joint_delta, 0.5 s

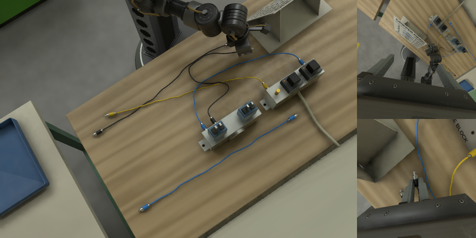R joints -7 -9 -1 111 -19 -91 -20, 408 -151 48, 23 15 -96, 62 -78 2, 12. L joints 147 -3 -122 93 -49 55 -169, 457 1 571, 0 0 -100, 0 -100 0, 110. Torso joints 941. Base. Camera 535 -691 1111, -19 18 -96, 87 48 -8

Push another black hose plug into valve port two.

R504524489507516514538488 B500500500
